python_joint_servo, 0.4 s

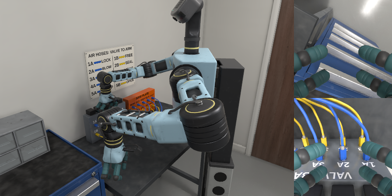R joints 64 32 -71 87 67 -93 -9, 514 -139 1007, 2 -2 -100, 50 87 -1, 40, tips 19 -27 112, 19 29 114, -19 29 114, -19 -29 115. L joints 75 104 -91 136 81 -76 -56, 295 372 1030, 0 0 -100, -1 100 0, 33, tips 19 25 110, 19 -25 110, -19 -25 110, -19 25 109. Torso joints 831. Base. Camera 84 919 1549, 17 -91 -37, -99 -17 -2
right.servo_j([1.123, 0.554, -1.239, 1.523, 1.165, -1.632, -0.157])
right.gripper.move(0.040)
right.move_thumb(0.019, -0.027, 0.112)
right.move_index(0.019, 0.029, 0.114)
right.move_middle(-0.019, 0.029, 0.114)
right.move_ring(-0.019, -0.029, 0.115)
left.servo_j([1.301, 1.823, -1.596, 2.381, 1.408, -1.322, -0.986])
left.gripper.move(0.033)
left.move_thumb(0.019, 0.025, 0.110)
left.move_index(0.019, -0.025, 0.110)
left.move_middle(-0.019, -0.025, 0.110)
left.move_ring(-0.019, 0.025, 0.109)
torso.move(0.831)
base.move(0.000, 0.000, 0.000)

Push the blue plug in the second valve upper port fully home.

right.servo_j([1.094, 0.525, -1.249, 1.416, 1.152, -1.568, -0.227])
right.gripper.move(0.030)
right.move_thumb(0.019, -0.023, 0.108)
right.move_index(0.019, 0.022, 0.109)
right.move_middle(-0.019, 0.022, 0.110)
right.move_ring(-0.019, -0.022, 0.110)
left.servo_j([1.301, 1.823, -1.597, 2.381, 1.409, -1.321, -0.987])
left.gripper.move(0.034)
left.move_ring(-0.019, 0.025, 0.110)
